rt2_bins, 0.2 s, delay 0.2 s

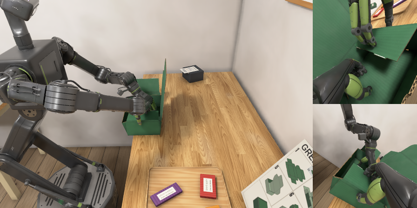R 501 -64 893, 2 24 -97, 0 97 24, 59, tips 15 12 125, 21 87 125, 5 86 124, -13 79 121, -28 81 110. L 513 66 817, 1 0 -100, -91 42 -1, 41, tips 15 -20 124, 21 -77 125, 4 -77 125, -12 -79 122, -27 -81 109. Base. Camera 631 -943 1543, -5 84 -55, 100 2 -5

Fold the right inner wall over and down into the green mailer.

0 128 128 129 130 127 128 109 128 128 128 128 128 128 128 128 128 128 128 128 128 128 128 128 128 128 128 128 128 137 128 128 128 128 128 128 128 128 128 128 128 128 128 128 128 128 128 128
